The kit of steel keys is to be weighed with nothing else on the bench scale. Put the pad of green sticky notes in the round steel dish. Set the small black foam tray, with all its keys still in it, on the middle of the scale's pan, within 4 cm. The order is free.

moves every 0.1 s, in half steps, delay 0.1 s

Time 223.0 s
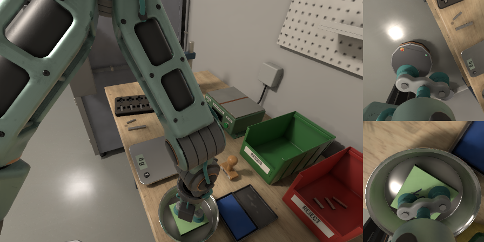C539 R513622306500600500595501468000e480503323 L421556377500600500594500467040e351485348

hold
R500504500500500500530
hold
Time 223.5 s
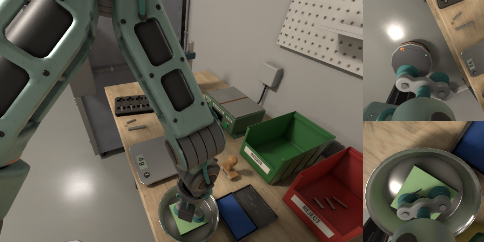C539 R513622306500600500595500468000e480503323 L421556377500600500594500467040e351485348

hold
hold
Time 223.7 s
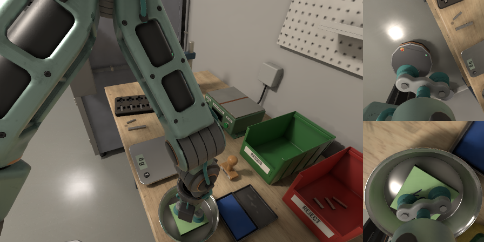C539 R513623306499600500595501468040e480503324 L421556377500600500594500467040e351485348

R500500500
hold
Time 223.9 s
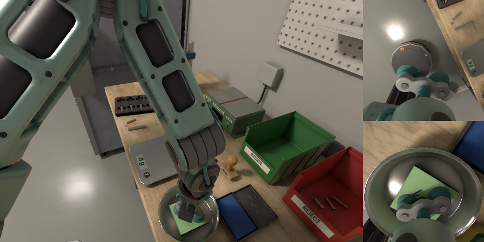C539 R513623306499600500595501468040e480503324 L421556377500600500594500467040e351485348

hold
R500498500
R500494500
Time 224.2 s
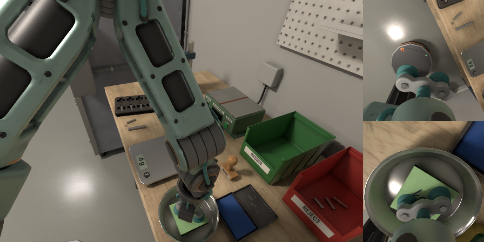C539 R513623306499600500595501468040e480503324 L421556377500600500594500467040e351485348

R500486500
R500478500
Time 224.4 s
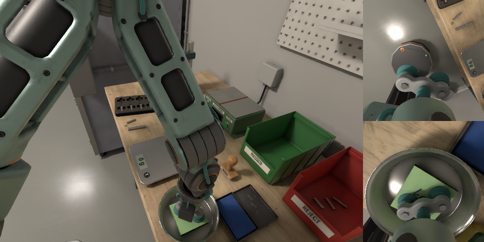C539 R513622306500600500595501468040e480502323 L421556377500600500594500467040e351485348

R498468500
R498460502
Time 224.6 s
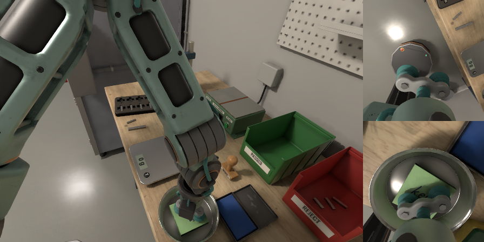C539 R513619306500600500595501468040e478501323 L421556377500600500594500467040e351485348

R496454504
R495452510e458472496
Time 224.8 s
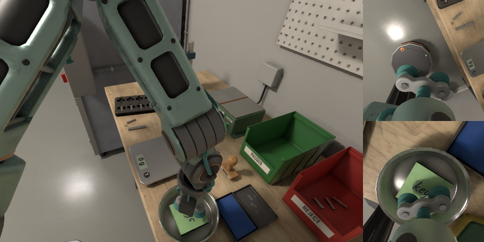C539 R513615306500600500595500468040e475498321 L421556377500600500594500467040e351485348

R492452523
R486456539498498500500
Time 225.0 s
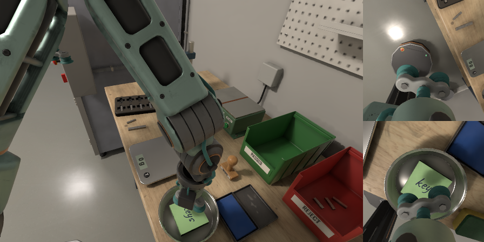C539 R512609307500600500595500467040e471494320 L421556377500600500594500467040e351485348

R480468556500492500500
R475482568500490500500
